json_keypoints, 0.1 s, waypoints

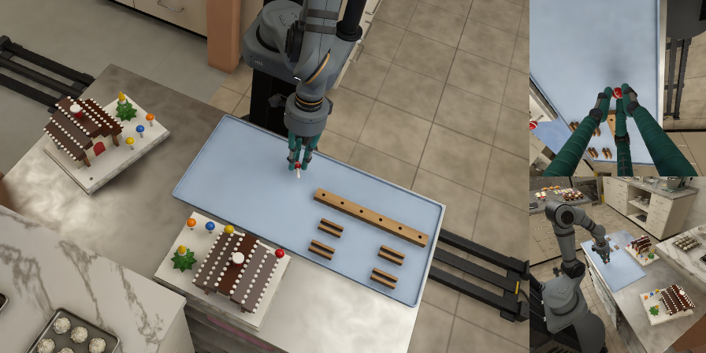R 416 212 48, 15 9 -98, -84 -51 -18, 23. Base. Camera 1060 332 1008, -50 -16 -85, -43 90 8
{"arm": {"points": [397.9, 201.6, 166.3, 433.9, 223.2, 51.8, 398.0, 201.7, 44.4]}, "base": [0.0, 0.0, 0.000]}

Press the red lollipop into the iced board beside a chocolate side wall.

{"arm": {"points": [402.2, 193.9, 216.5, 432.8, 213.6, 101.0, 406.7, 194.9, 95.5]}, "base": [0.0, 0.3, 0.000]}
